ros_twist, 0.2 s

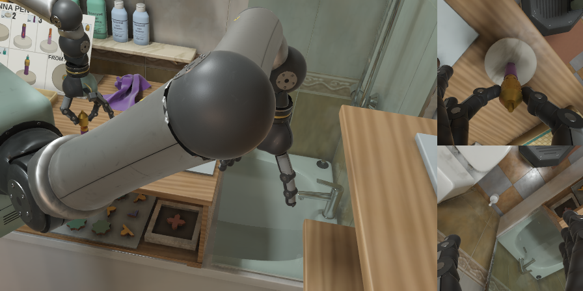R 407 -378 327, 0 0 -100, 0 100 0, 126, tips 0 -75 145, 23 74 147, 0 74 147, -23 74 147. L 408 238 144, 0 0 -100, -97 26 0, 21, tips 0 21 144, 23 -78 145, 0 -18 146, -23 -78 145. Base. Camera -133 -687 863, 63 49 -61, 67 -74 10

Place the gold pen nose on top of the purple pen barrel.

right_twist: {linear: {x: 0.000, y: 0.000, z: 0.000}, angular: {x: 0.00, y: 0.00, z: 0.00}}
right_gripper: {position: 0.126}
right_thumb: {thumb_x: 0.000, thumb_y: 0.000, thumb_z: 0.000}
right_index: {index_x: 0.000, index_y: 0.000, index_z: 0.000}
right_middle: {middle_x: 0.000, middle_y: 0.000, middle_z: 0.000}
right_ring: {ring_x: 0.000, ring_y: 0.000, ring_z: 0.000}
left_twist: {linear: {x: 0.002, y: 0.002, z: -0.016}, angular: {x: 0.00, y: 0.00, z: 0.00}}
left_gripper: {position: 0.006}
left_thumb: {thumb_x: 0.000, thumb_y: 0.000, thumb_z: 0.000}
left_index: {index_x: 0.000, index_y: 0.000, index_z: 0.000}
left_middle: {middle_x: 0.000, middle_y: 0.000, middle_z: 0.000}
left_ring: {ring_x: 0.000, ring_y: 0.000, ring_z: 0.000}
cmd_vel: {linear: {x: 0.000, y: 0.000}, angular: {z: 0.00}}
